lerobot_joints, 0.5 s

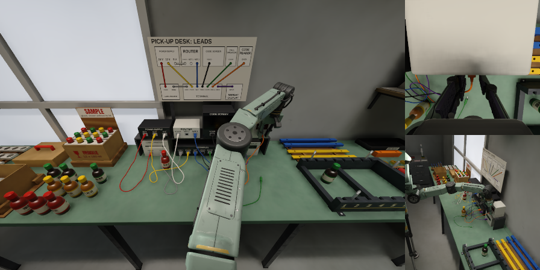R joints 9 106 91 40 -92 -93 -49, 870 -332 182, 21 0 -98, 1 -100 0, 28. Torso joints 610. Base. Head 0 33. Camera 245 0 580, 84 0 -54, 0 -100 0
{"j1.pos": 8.6, "j2.pos": 105.8, "j3.pos": 91.3, "j4.pos": 40.1, "j5.pos": -91.9, "j6.pos": -93.3, "j7.pos": -49.1, "grip.pos": 23, "t1.pos": 609.8, "forward.pos": 0.0, "left.pos": 0.0, "turn_left.pos": 0.0, "pan.pos": 0.0, "tilt.pos": 33.0}

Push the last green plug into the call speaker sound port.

{"j1.pos": 1.4, "j2.pos": 110.0, "j3.pos": 89.5, "j4.pos": 56.1, "j5.pos": -95.4, "j6.pos": -95.7, "j7.pos": -54.6, "grip.pos": 17, "t1.pos": 609.7, "forward.pos": -0.1, "left.pos": 0.1, "turn_left.pos": 0.0, "pan.pos": 0.0, "tilt.pos": 33.0}
